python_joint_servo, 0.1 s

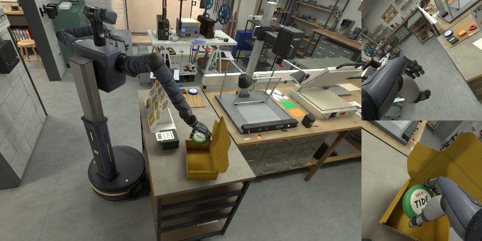R joints 38 129 -114 94 70 11 59, 56 -747 1007, 0 0 -100, 56 -83 0, 89, tips 15 -6 125, 21 97 125, 3 99 125, -13 94 122, -28 92 108. L joints 89 78 -75 132 87 -55 16, 445 210 1200, 13 -11 -99, -75 64 -17, 44, tips 15 -17 124, 21 -76 125, 4 -76 125, -13 -76 121, -28 -79 110. Torso joints 809. Base. Camera -805 -1044 1860, 69 35 -63, 50 -86 8
right.servo_j([0.666, 2.246, -1.986, 1.644, 1.222, 0.192, 1.030])
right.gripper.move(0.089)
right.move_thumb(0.015, -0.006, 0.125)
right.move_index(0.021, 0.097, 0.125)
right.move_middle(0.003, 0.099, 0.125)
right.move_ring(-0.013, 0.094, 0.122)
right.move_little(-0.028, 0.092, 0.108)
left.servo_j([1.554, 1.368, -1.307, 2.297, 1.524, -0.963, 0.285])
left.gripper.move(0.044)
left.move_thumb(0.015, -0.017, 0.124)
left.move_index(0.021, -0.076, 0.125)
left.move_middle(0.004, -0.076, 0.125)
left.move_ring(-0.013, -0.076, 0.121)
left.move_little(-0.028, -0.079, 0.110)
torso.move(0.809)
base.move(0.000, 0.000, 0.000)

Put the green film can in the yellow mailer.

right.servo_j([0.594, 2.170, -2.092, 1.483, 1.159, 0.386, 1.174])
right.gripper.move(0.074)
right.move_thumb(0.016, 0.038, 0.125)
right.move_index(0.020, 0.074, 0.126)
right.move_middle(0.005, 0.081, 0.124)
right.move_ring(-0.012, 0.089, 0.122)
left.servo_j([1.555, 1.372, -1.306, 2.300, 1.526, -0.963, 0.284])
left.gripper.move(0.043)
left.move_index(0.020, -0.076, 0.125)
left.move_middle(0.004, -0.077, 0.125)
left.move_ring(-0.013, -0.077, 0.121)
left.move_little(-0.028, -0.079, 0.109)
